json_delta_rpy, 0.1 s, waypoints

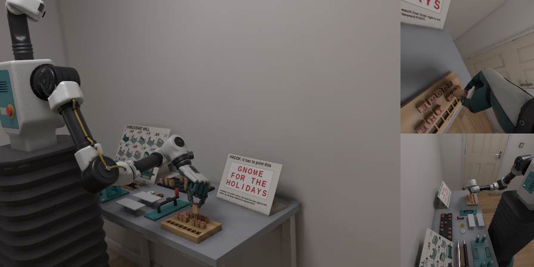R 281 -484 105, -31 -2 -95, 22 -97 -5, 5, tips 15 33 124, 16 60 125, 7 45 63, -10 42 56, -22 42 51. Base. Camera -597 -1271 595, 75 63 -20, 63 -77 -8

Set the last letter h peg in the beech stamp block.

{"arm": {"position": {"x": -39.3, "y": -35.6, "z": -12.5}, "rotation": {"roll": -2.4, "pitch": 0.9, "yaw": -14.5}, "grip": 0.00, "thumb": {"thumb_x": 2.1, "thumb_y": 15.7, "thumb_z": -5.0}, "index": {"index_x": 2.8, "index_y": -14.7, "index_z": -5.4}, "middle": {"middle_x": 0.0, "middle_y": 0.1, "middle_z": 0.0}, "ring": {"ring_x": -0.2, "ring_y": 0.2, "ring_z": -0.1}, "little": {"little_x": 0.7, "little_y": -0.8, "little_z": 0.4}}, "base": {"forward": -0.1, "left": -0.6, "turn_left": 0.0}}
